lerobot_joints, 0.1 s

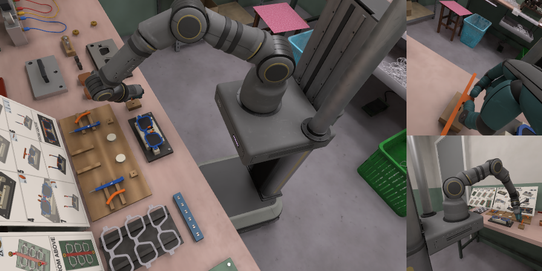R joints 18 60 11 76 141 -81 4, 451 -186 847, 8 -34 -94, -97 -22 0, 3, tips 15 27 91, 15 47 92, 5 37 54. Torso joints 588. Base. Camera 461 498 1580, -23 -52 -82, -95 29 9
{"j1.pos": 18.0, "j2.pos": 59.7, "j3.pos": 11.3, "j4.pos": 76.0, "j5.pos": 140.7, "j6.pos": -80.7, "j7.pos": 3.6, "grip.pos": 3, "thumb_x.pos": 15.0, "thumb_y.pos": 26.9, "thumb_z.pos": 90.8, "index_x.pos": 15.5, "index_y.pos": 46.9, "index_z.pos": 91.9, "middle_x.pos": 5.2, "middle_y.pos": 37.2, "middle_z.pos": 53.6, "t1.pos": 588.0, "forward.pos": 0.0, "left.pos": 0.0, "turn_left.pos": 0.0}

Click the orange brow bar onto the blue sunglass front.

{"j1.pos": 15.9, "j2.pos": 51.3, "j3.pos": 12.6, "j4.pos": 87.6, "j5.pos": 135.2, "j6.pos": -76.2, "j7.pos": 0.6, "grip.pos": 0, "thumb_x.pos": 15.7, "thumb_y.pos": 32.1, "thumb_z.pos": 88.5, "index_x.pos": 15.7, "index_y.pos": 42.5, "index_z.pos": 89.6, "middle_x.pos": 5.2, "middle_y.pos": 37.7, "middle_z.pos": 53.0, "t1.pos": 588.0, "forward.pos": 0.1, "left.pos": 0.2, "turn_left.pos": 0.0}
